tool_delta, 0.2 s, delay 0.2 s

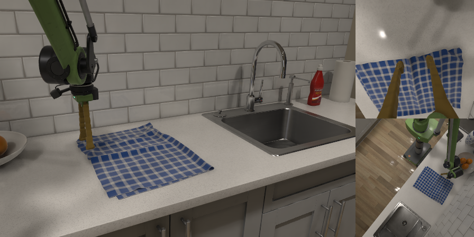R -289 372 843, -1 100 0, -53 -1 85, 65. Camera 1352, 0 33 94, 100 -1 0

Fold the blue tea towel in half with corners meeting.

R491403498501500500500
